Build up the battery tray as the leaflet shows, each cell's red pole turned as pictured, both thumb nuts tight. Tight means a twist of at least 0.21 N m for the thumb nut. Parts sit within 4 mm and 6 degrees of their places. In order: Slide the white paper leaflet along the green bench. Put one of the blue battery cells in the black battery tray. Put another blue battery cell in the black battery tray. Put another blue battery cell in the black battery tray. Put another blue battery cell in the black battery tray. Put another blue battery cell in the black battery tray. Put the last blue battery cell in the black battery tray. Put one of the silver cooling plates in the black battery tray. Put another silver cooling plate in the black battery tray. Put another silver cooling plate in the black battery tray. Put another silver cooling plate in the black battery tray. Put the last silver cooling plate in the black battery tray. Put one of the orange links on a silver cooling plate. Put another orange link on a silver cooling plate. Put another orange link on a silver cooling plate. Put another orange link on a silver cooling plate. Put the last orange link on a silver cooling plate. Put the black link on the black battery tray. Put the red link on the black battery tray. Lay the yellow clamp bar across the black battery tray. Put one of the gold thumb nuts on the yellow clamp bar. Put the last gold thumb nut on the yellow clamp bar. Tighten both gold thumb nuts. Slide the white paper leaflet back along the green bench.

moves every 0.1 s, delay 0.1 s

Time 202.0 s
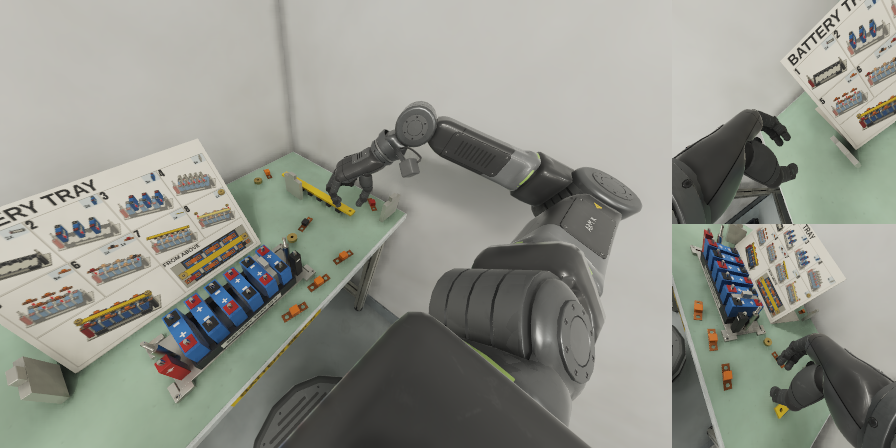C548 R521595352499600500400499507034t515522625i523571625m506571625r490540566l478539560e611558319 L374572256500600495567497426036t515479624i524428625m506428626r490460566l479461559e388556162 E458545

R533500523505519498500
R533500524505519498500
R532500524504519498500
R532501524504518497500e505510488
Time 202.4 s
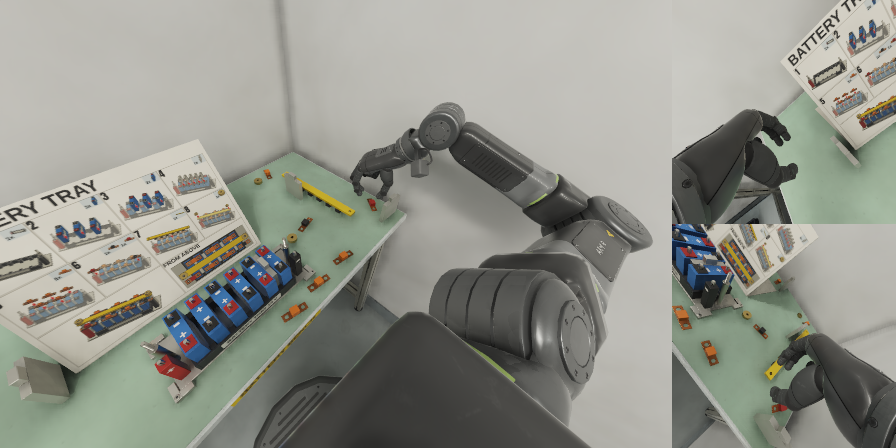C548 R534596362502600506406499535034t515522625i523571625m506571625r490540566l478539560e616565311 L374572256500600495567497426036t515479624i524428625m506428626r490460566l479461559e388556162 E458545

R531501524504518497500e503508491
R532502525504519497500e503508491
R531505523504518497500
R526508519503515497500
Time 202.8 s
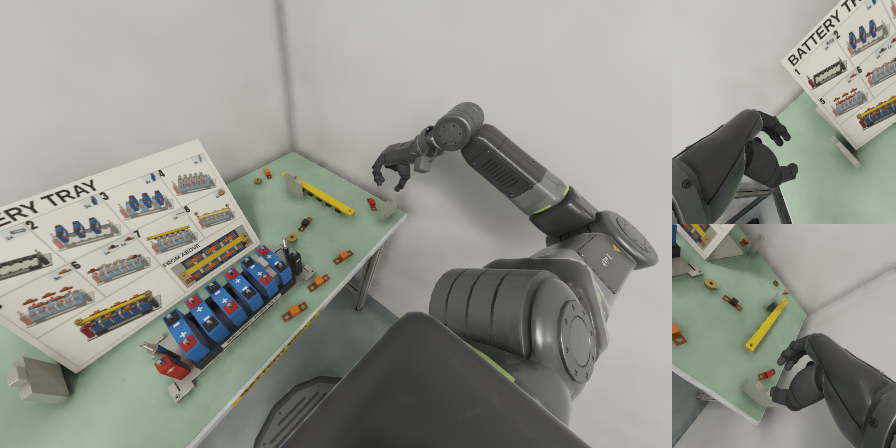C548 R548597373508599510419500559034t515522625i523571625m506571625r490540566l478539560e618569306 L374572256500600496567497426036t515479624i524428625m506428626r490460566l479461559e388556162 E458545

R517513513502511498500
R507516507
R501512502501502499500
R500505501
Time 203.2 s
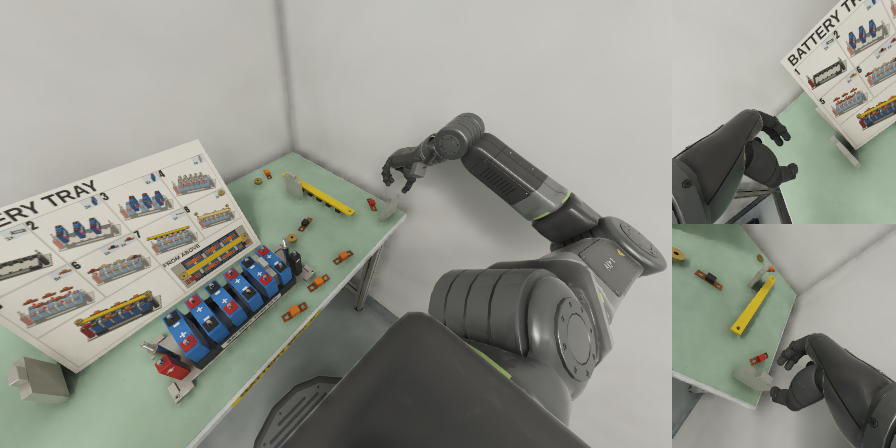C548 R554603378511599511427500569034t515522625i523571625m506571625r490540566l478539560e619570303 L374572256500600495567497426036t515479624i524428625m506428626r490460566l479461559e388556162 E458545

R499501500
R499500500
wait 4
R498500501
hold
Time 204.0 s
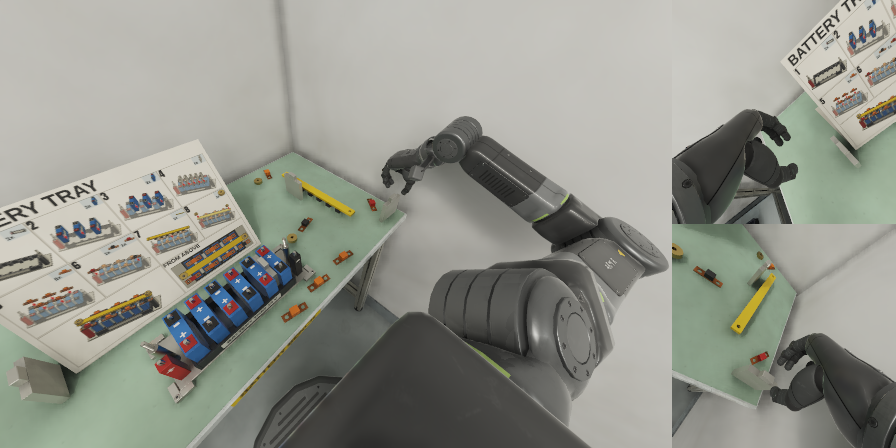C548 R554603378512599512428500569034t515522625i523571625m506571625r490540566l478539560e619570303 L374572256500600495567497426036t515479624i524428625m506428626r490460566l479461559e388556162 E458545

hold
hold
R499509501e500505498
R498519501
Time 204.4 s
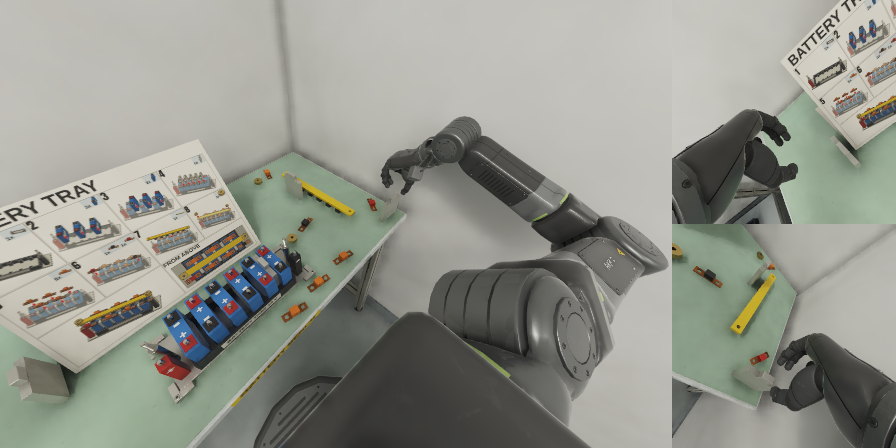C548 R554604378512599512428500569034t515522625i523571625m506571625r490540566l478539560e619570303 L374572256500600495567497426036t515479624i524428625m506428626r490460566l479461559e388556162 E458545

R499522501
R500518501t500503500i500497500m500498500
R500511501t500506500i500495500m500495500
hold
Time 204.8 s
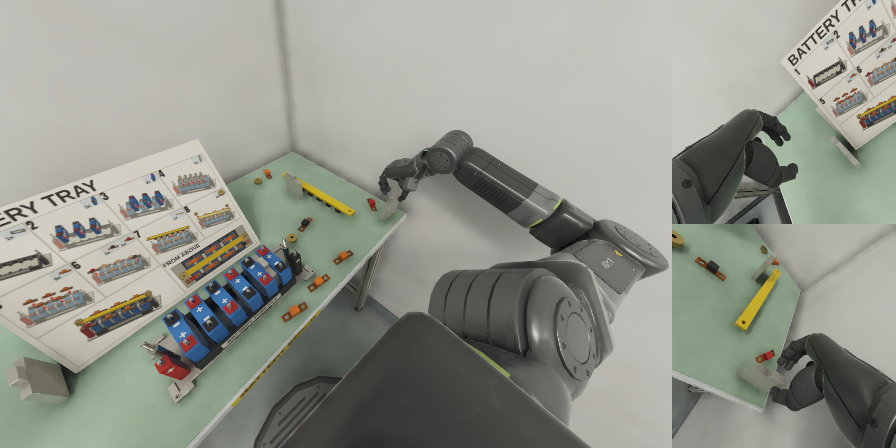C548 R554612379512599512428500569033t515523625i523571625m506571625r490540566l478539560e619571302 L374572256500600495567497426036t515479624i524428625m506428626r490460566l479461559e388556162 E458545

Rt500505500i500495500m500495500
R499500500t500505500i500495500m500495500
Ri500495500m500495500
Rt500504500i500495500m500495500
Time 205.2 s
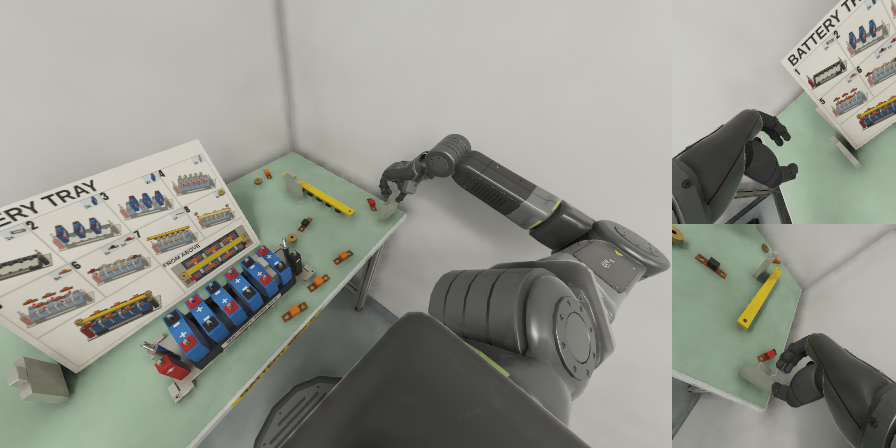C548 R554613379512599512428500569020t515529625i523564625m506565625r490540566l478539560e619571302 L374572256500600495567497426036t515479624i524428625m506428626r490460566l479461559e388556162 E458545

Rt500505500i500495500m500495500
Rt500505500i500495500m500495500
Rt500505500i500495500m500495500
Rt500504499i500498499m500499499
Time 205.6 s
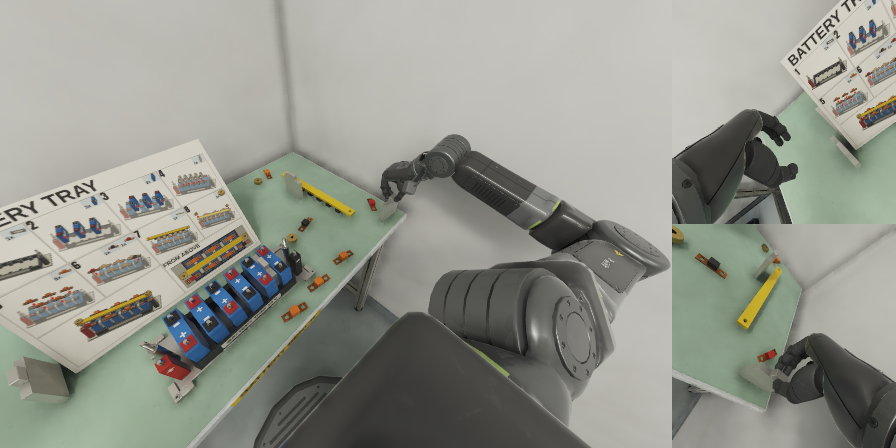C548 R554613379512599512428500569010t515534625i523559626m506559626r490540566l478539560e619571302 L374572256500600495567497426036t515479624i524428625m506428626r490460566l479461559e388556162 E458545

Rt501512495i499495497m500496497r500500498l501500498
Rt502520492i498492496m499492495r500500497
Rt502522491i498490496m499490495l501500497
Rt502520492i498489496r500500497
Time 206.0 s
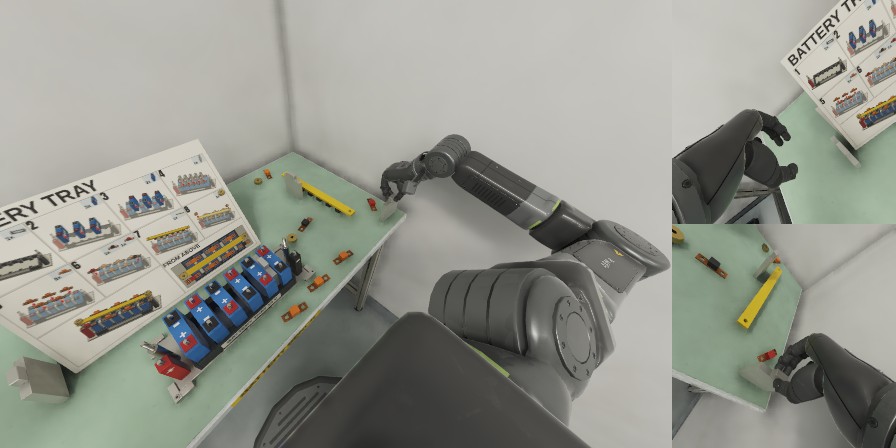C548 R554613379512599512428500569008t516536624i523558625m506558625r490540564l479539558e619571302 L374572256500600495567497426036t515479624i524428625m506428626r490460566l479461559e388556162 E458545

R500498500r500500497l501500497
R500496500r500500497
R498493499r500500497l500500498
R494485496500497500500r500500497l500500498
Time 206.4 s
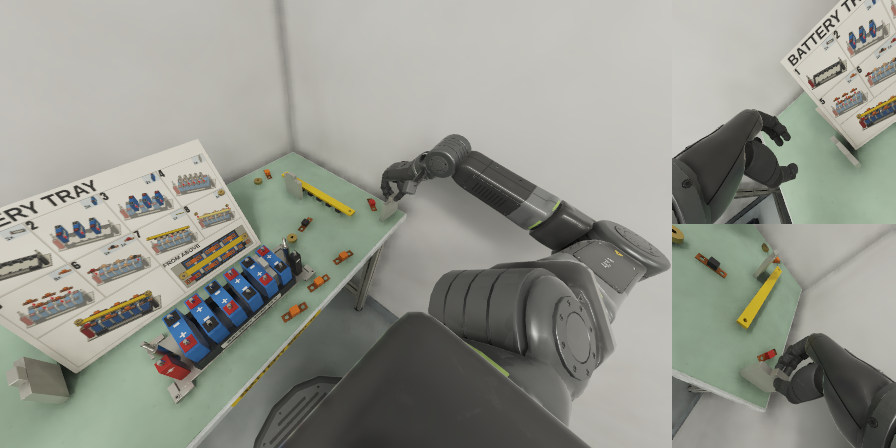C548 R554613379512599512428500569007t516536624i523558625m506558625r490540561l480539555e619571302 L374572256500600495567497426036t515479624i524428625m506428626r490460566l479461559e388556162 E458545

R488477491500494500500e498500504
R478474483500488500500r500501498l500501498e497498507
R468476476500483500500e497495509
R464481472500481500500e495495511
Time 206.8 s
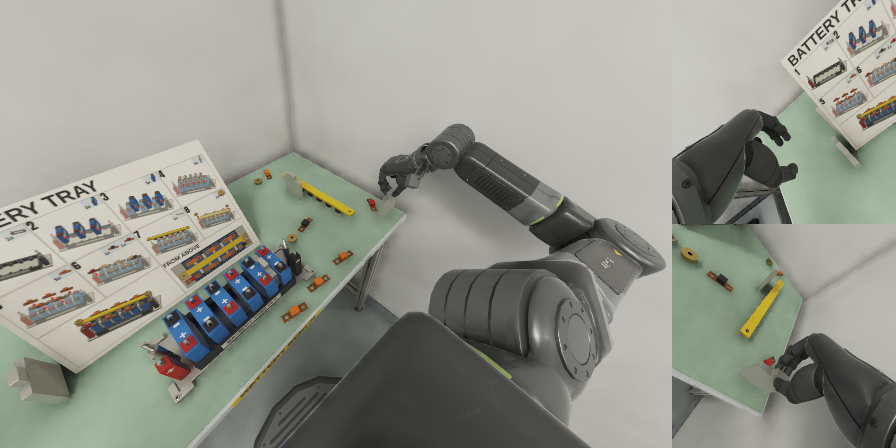C548 R549605375510599513422500562007t516536624i523558625m506558625r491540558l479540553e618570303 L374572256500600495567497426036t515479624i524428625m506428626r490460566l479461559e388556162 E458545

R462482472500481500500t501519493r499501499l500501499
R464483471500481500500
R464483470500480500500
R463484470500480500500r500502499l500501499
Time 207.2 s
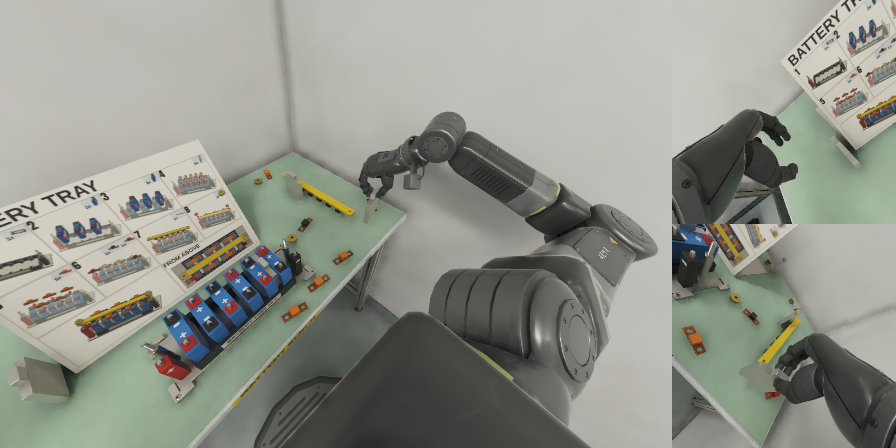C548 R535598364507599516408500539007t515536624i523558625m506558625r490541557l478541552e617567308 L374572256500600495567497426036t515479624i524428625m506428626r490460566l479461559e388556162 E458545

R462484471499481500500e489485522
R462484472499481501500
R462484473500481501500
R463485472500480500500
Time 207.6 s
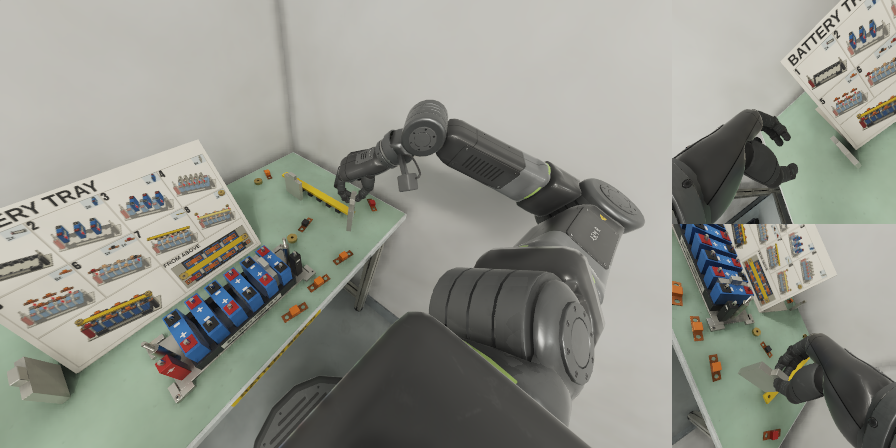C548 R519592351502599517401500511007t515536624i523558625m506558625r490543556l478542551e612560317 L374572256500600495567497426036t515479624i524428625m506428626r490460566l479461559e388556162 E458545

R462483471499480500500
R462482471499481501500
R463483472500481501500
R463483472500481501500
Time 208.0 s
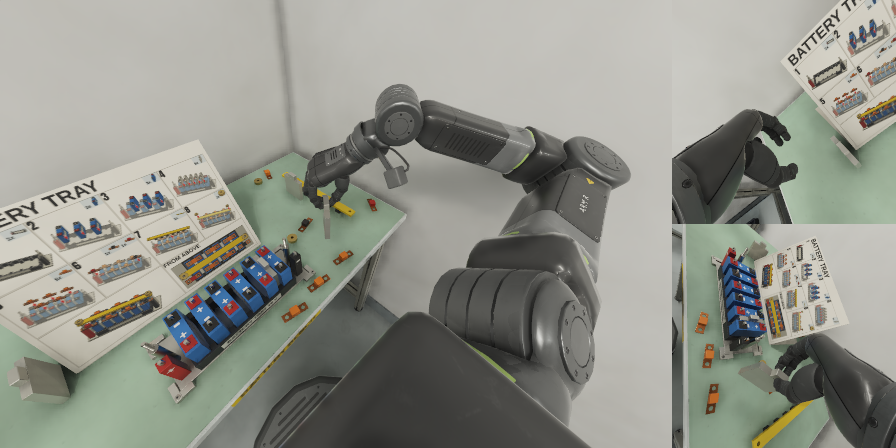C548 R504585339497599516402500483007t515536624i523558625m506558625r490543556l478542551e604548328 L374572256500600495567497426036t515479624i524428625m506428626r490460566l479461559e388556162 E458545

R464484473499481500500e467467520
R464486473499481500500e464468518
R464487472500481501500e461472516
R464489471500480501500e460476515
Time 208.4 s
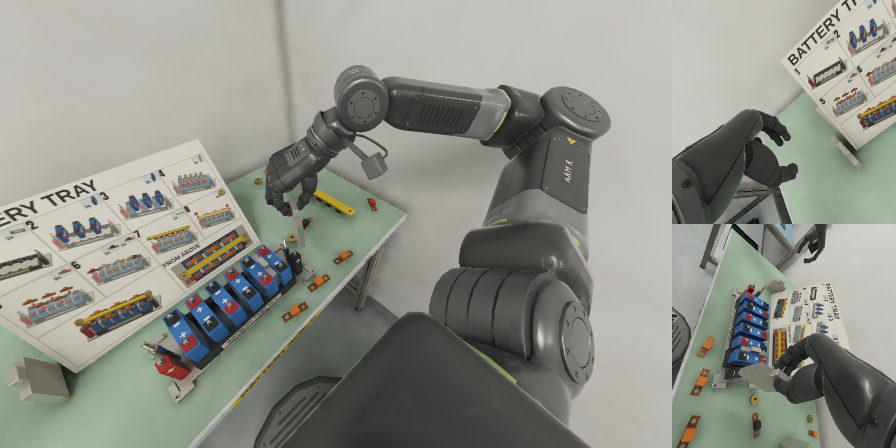C548 R489579328493599515410500456007t515536624i523558625m506558625r490543556l478542551e590534337 L374572256500600495567497426036t515479624i524428625m506428626r490460566l479461559e389556162 E458545

R465491471499480501500e457476512
R465498472499481501500e455482511
R467506474500483501500
R475518481500487500500
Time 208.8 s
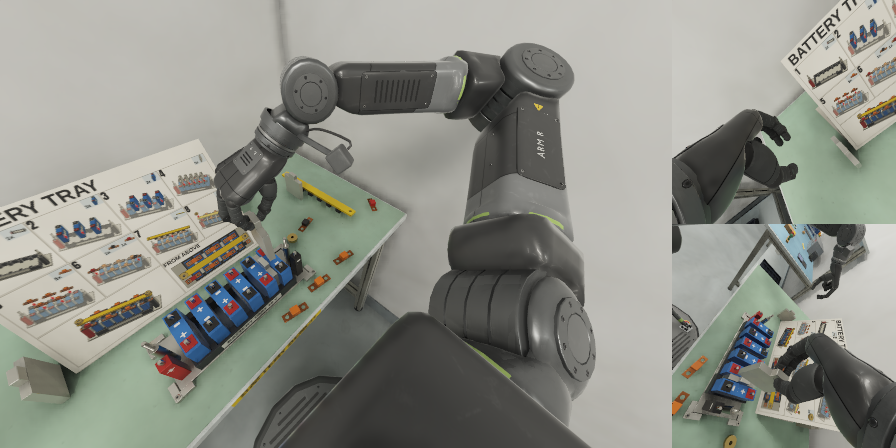C548 R474576316489599512426500432007t515536624i523558625m506558625r490543556l478542551e572524342 L374572256500600495567497426036t515479624i524428625m506428626r490460566l479461559e389556162 E458545

R484527488500491500500
R493529494
R499523498
R502513500
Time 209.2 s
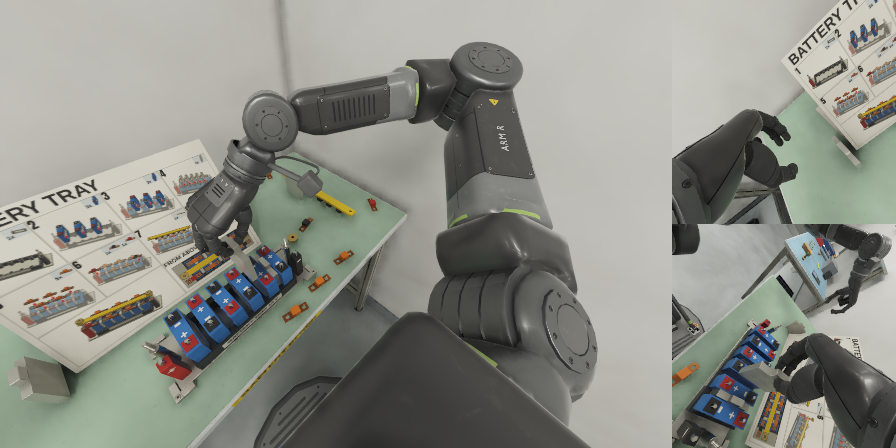C548 R466586311488599510437500423007t515536624i523558625m506558625r490543556l478542551e560526346 L374573256500600495567497426036t515479624i524428625m506428626r490460566l479461559e389556162 E458545

R502505500500500501500
hold
hold
hold
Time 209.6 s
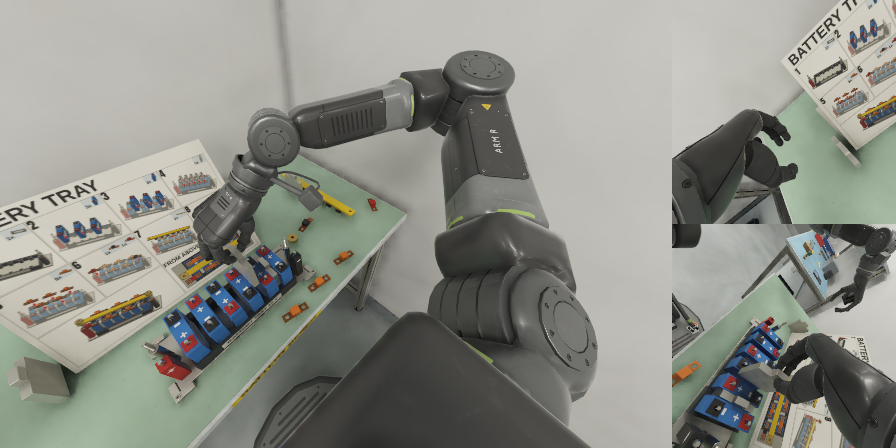C548 R466590310487599510437499423007t515536624i523558625m506558625r490543556l478542551e559528346 L374572256500600495567497426036t515479624i524428625m506428626r490460566l479461559e389556162 E458545

hold
hold
R503498500
hold
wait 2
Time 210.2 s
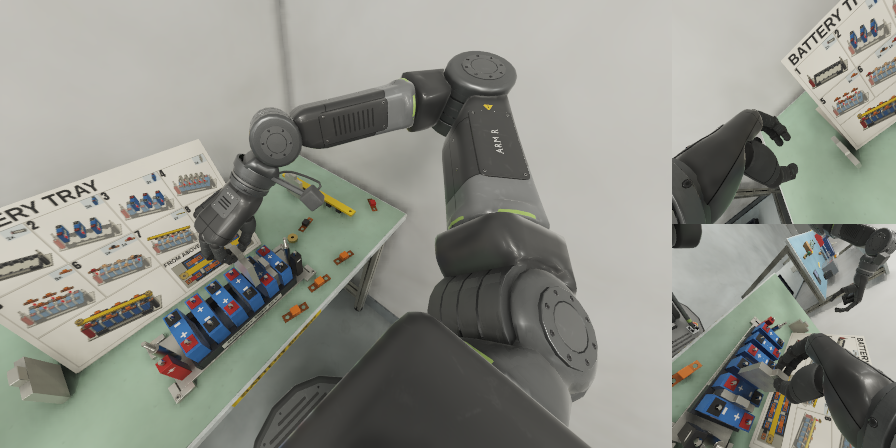C548 R466590311487599510437499423007t515536624i523558625m506558625r490543556l478542551e560528346 L374572256500600495567497426036t515479624i524428625m506428626r490460566l479461559e389556162 E458545

R501501500499499499500e499498500
R502502500
R502502500
R502501500
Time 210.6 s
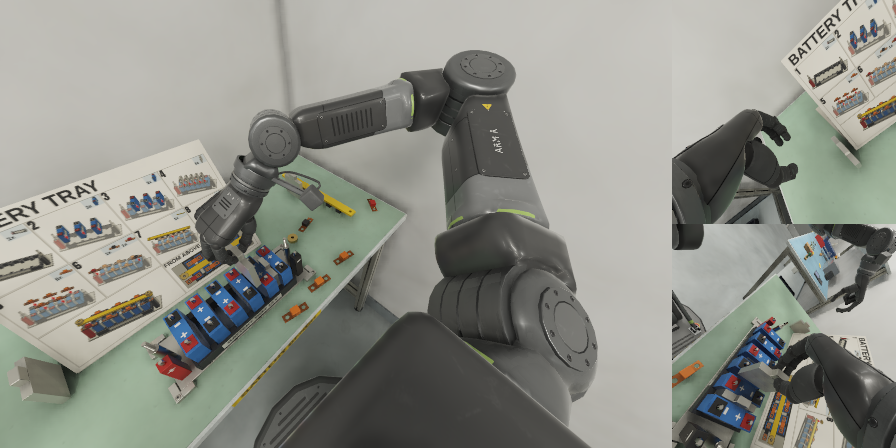C548 R467591311488599509437499422007t515536624i523558625m506558625r490543556l478542551e560528346 L374573256500600495567497426036t515479624i524428625m506428626r490460566l479461559e389556162 E458545

R502502500
R501503499
R501503499
R501503500
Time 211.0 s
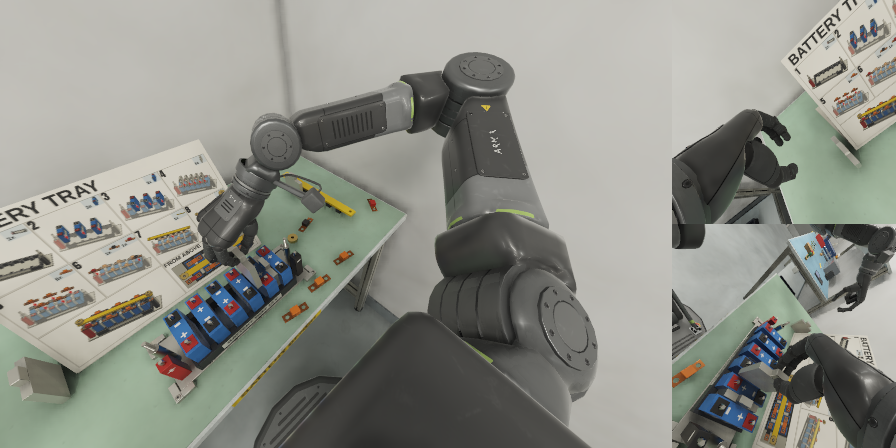C548 R467592311488599509437499422007t515536624i523558625m506558625r490543556l478542551e560528347 L374573256500600495567497426036t515479624i524428625m506428626r490460566l479461559e389556162 E458545

R501504500
R501504500
R501502500
hold
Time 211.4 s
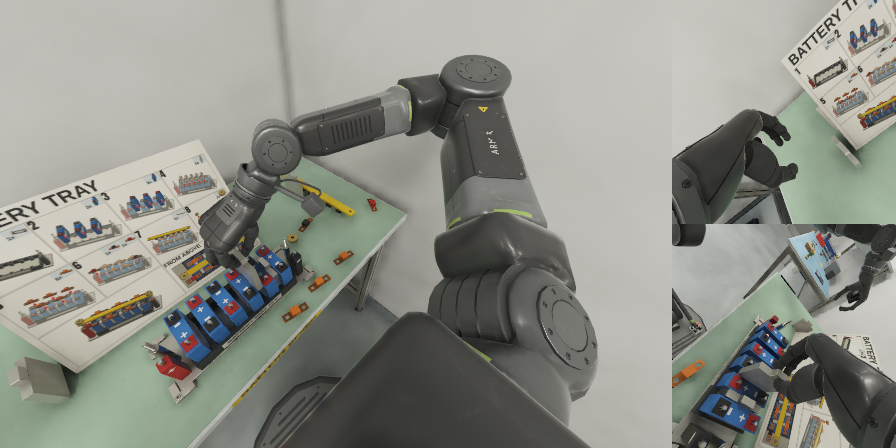C548 R467595311488599509437499422007t515536624i523558625m506558625r490543556l478542551e559529347 L374573256500600495567497426036t515479624i524428625m506428626r490460566l479461559e389556162 E458545

R501499500
hold
hold
R499505502498500497500
R497512503496500494500
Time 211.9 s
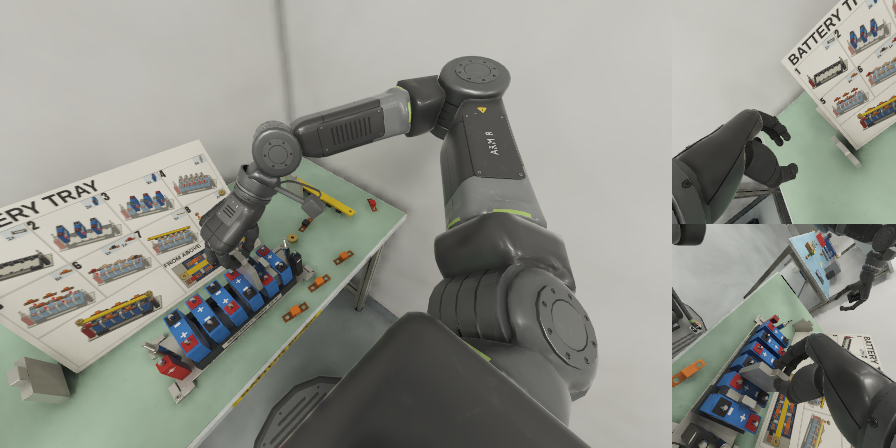C548 R467595311488599509437499422007t515536624i523558625m506558625r490543556l478542551e559529347 L374573256500600495567497426036t515479624i524428625m506428626r490460566l479461559e389556162 E458545

R497516503495500494500
R497516502495500495500
R499514502497500496500
R500511501e494502501
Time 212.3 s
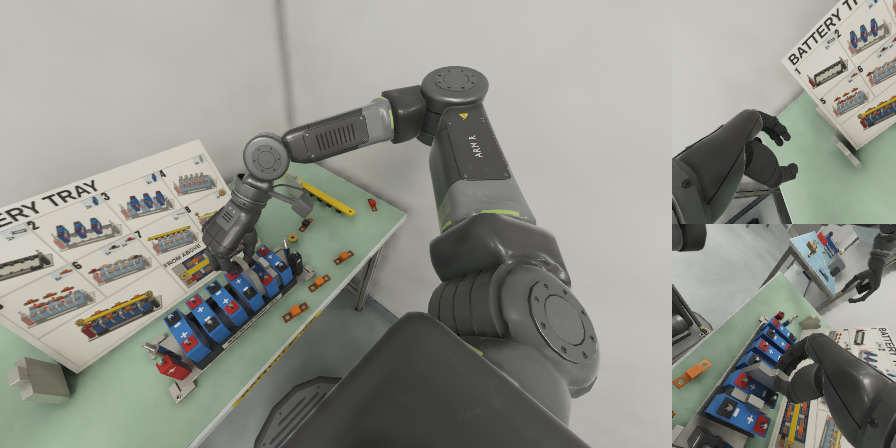C548 R466602311497600502437499422007t515536624i523558625m506558625r490543556l478542551e555533348 L374573256500600495567497426036t515479624i524428625m506428626r490460566l479461559e389556162 E458545

R501506500e497500500
R500502500e498500500
R499500502e498500500
R498500503500500501500
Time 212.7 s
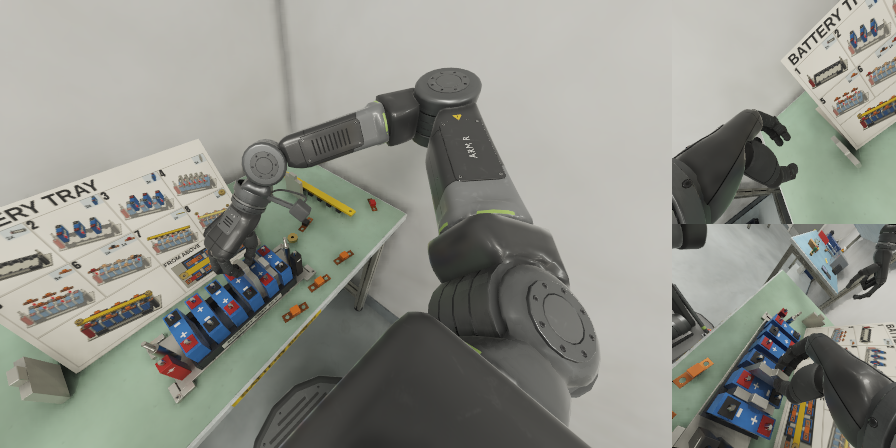C548 R466605312498600502437500422007t515536624i523558625m506558625r490543556l478542551e553534349 L374572256500600495567497426036t515479624i524428625m506428626r490460566l479461559e389556162 E458545

R499500502501500501500
R500500500502500502500
R502501498503500503500
R504502497503500504500
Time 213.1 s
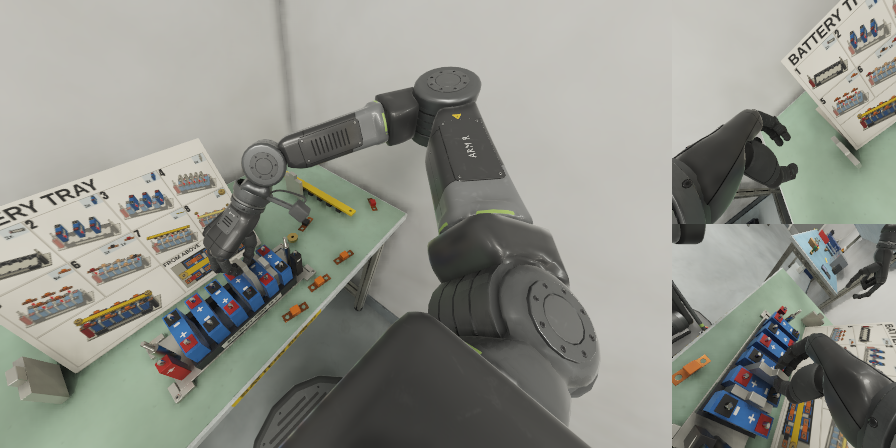C548 R465605312496600503437500422007t515536624i523558625m506558625r490543556l478542551e552533349 L374572256500600495567497426036t515479624i524428625m506428626r490460566l479461559e389556162 E458545

R505502497503500504500
R504502497502500503500
R503501498501500502500
hold
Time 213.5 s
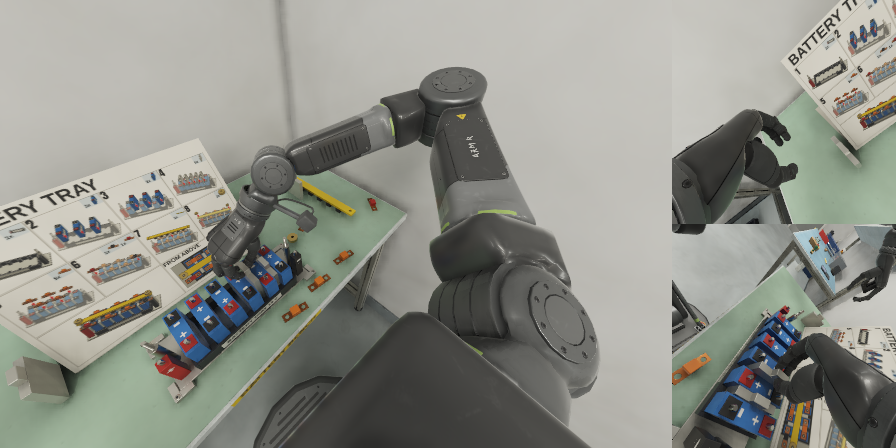C548 R466607311491599507437500422007t515536624i523558625m506558625r490543556l478542551e555533348 L374572256500600495567497426036t515479624i524428625m506428626r490460566l479461559e389556162 E458545

R501499500
hold
hold
R501499500
R501500500 L501499500500501500500m500501499
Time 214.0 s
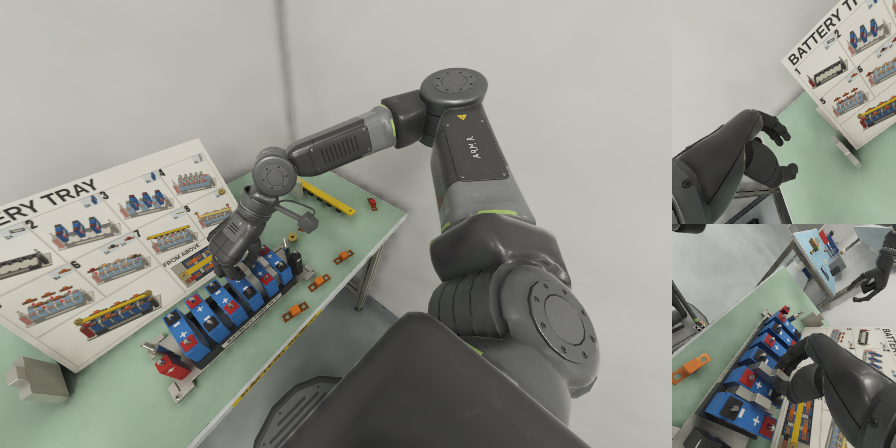C548 R466607311491599507437500422007t515536624i523558625m506558625r490543556l478542551e555534348 L374572256500600495567497426036t515479624i524428625m506428626r490460566l479461559e389556162 E458545

R502503498502500501500 L503501501500504500500t500499500i500501500
R503507497504500503500 L504502502500509500500
R503508496504500503500 L506504503500514500500
R504507497 L507505504500517500500
